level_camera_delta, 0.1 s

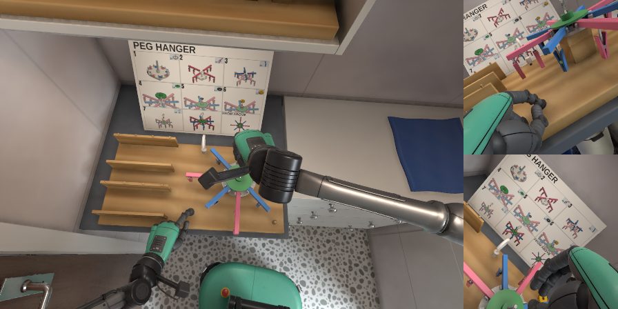R 53 505 201, 0 100 -1, -17 1 99, 10, tips 15 34 124, 24 59 125, 7 59 125, -10 40 66, -21 39 59. L -107 730 56, 24 95 20, -10 23 -97, 0, tips 33 -78 95, 29 -110 121, 5 -40 64, -10 -37 59, -22 -37 54. Base. Camera 747, 5 92 40, 100 -6 0

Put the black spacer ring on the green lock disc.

R500500500500500500499t500500500i500500500m500500500r500500500l500500500 L502495499500500500500t501501500i499501500m500500500r500500500l500500500
